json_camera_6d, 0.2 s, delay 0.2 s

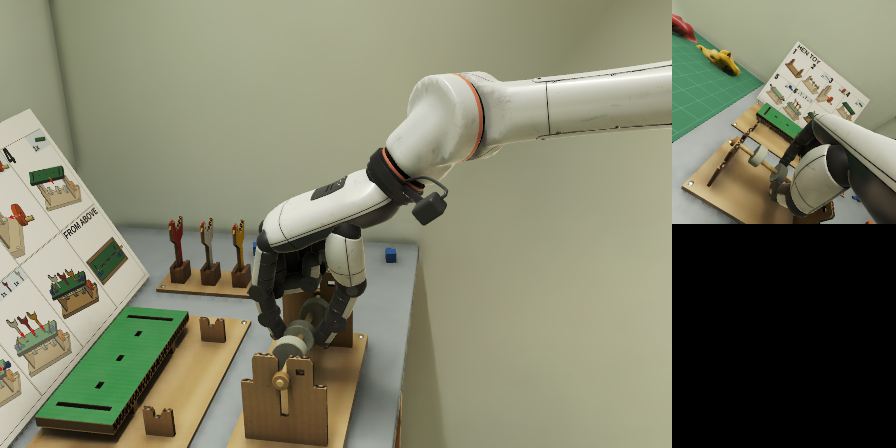R -39 117 814, -9 91 41, -98 -15 10, 15, tips 22 42 176, 21 92 178, 9 64 89, -14 60 80, -31 60 72. Base. Camera 534, -1 -91 -41
{"arm": {"position": [-0.039, 0.117, 0.814], "rotation": [-0.156, 0.394, -0.906, -0.983, -0.149, 0.105], "gripper": 0.015, "thumb": [0.022, 0.042, 0.176], "index": [0.021, 0.092, 0.178], "middle": [0.009, 0.064, 0.089], "ring": [-0.014, 0.060, 0.080], "little": [-0.031, 0.060, 0.072]}, "base": [0.000, 0.000, 0.000]}

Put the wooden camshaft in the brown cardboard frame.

{"arm": {"position": [-0.039, 0.132, 0.821], "rotation": [-0.157, 0.396, -0.905, -0.983, -0.149, 0.105], "gripper": 0.000, "thumb": [0.023, 0.061, 0.171], "index": [0.024, 0.074, 0.173], "middle": [0.009, 0.064, 0.090], "ring": [-0.014, 0.061, 0.079], "little": [-0.030, 0.059, 0.073]}, "base": [0.000, 0.000, 0.000]}
